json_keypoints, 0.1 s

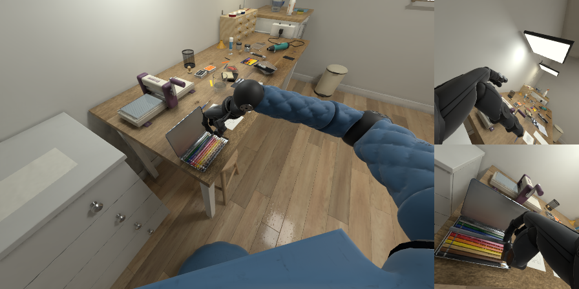R 549 -86 76, -3 3 -100, 88 48 -1, 0, tips 17 36 107, 24 52 109, 6 45 64, -14 43 57. L 493 322 355, 44 -87 -24, -89 -38 -25, 96, tips 17 13 122, 29 -106 124, 6 -107 125, -18 -107 121. Camera 185 -16 464, 62 -14 -78, -22 -98 0
{"right": {"points": [551.9, -89.4, 195.6, 540.0, -90.9, 75.8, 557.6, -81.2, 75.6], "thumb": [16.9, 36.1, 107.4], "index": [24.4, 52.1, 109.4], "middle": [5.6, 45.1, 63.5], "ring": [-13.6, 43.3, 56.8]}, "left": {"points": [440.0, 425.5, 384.0, 440.9, 299.6, 340.4, 544.2, 343.6, 369.7], "thumb": [16.8, 12.6, 122.0], "index": [29.1, -105.9, 123.5], "middle": [5.6, -106.9, 124.6], "ring": [-18.0, -107.0, 121.0]}}

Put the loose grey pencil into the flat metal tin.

{"right": {"points": [552.9, -89.2, 191.5, 540.5, -90.8, 71.7, 558.5, -80.8, 71.5], "thumb": [18.0, 41.8, 105.1], "index": [24.4, 46.1, 105.4], "middle": [5.6, 45.1, 63.4], "ring": [-13.5, 43.3, 56.8]}, "left": {"points": [440.3, 425.6, 383.8, 441.1, 299.7, 340.0, 544.4, 343.6, 369.4]}}
